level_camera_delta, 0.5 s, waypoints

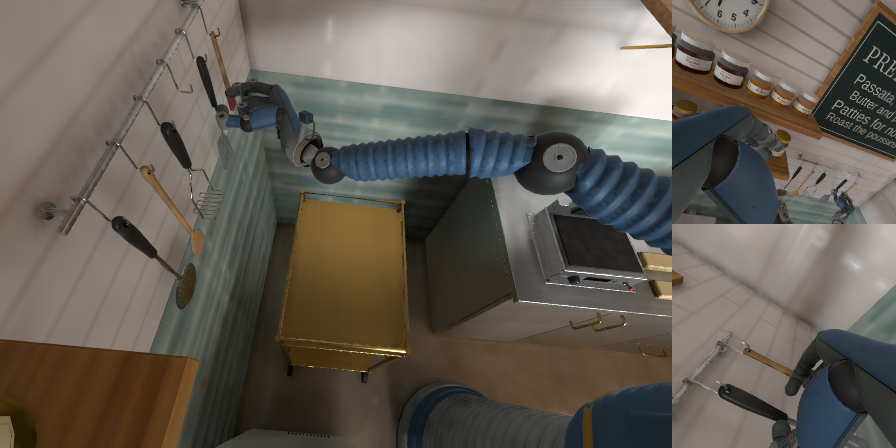R -232 519 625, -99 1 11, 11 10 99, 25, tips 30 39 176, 30 111 178, 11 70 119, -19 64 106. L 177 -36 -232, -4 53 85, 100 -5 7, 154, tips 26 17 196, 37 -167 199, 7 -168 200, -22 -169 194. Camera 1974, 7 86 50, 100 -8 0

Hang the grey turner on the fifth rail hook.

R590500495499498499501t500499500i500501500m499500501r500500500 L501499501500500500500
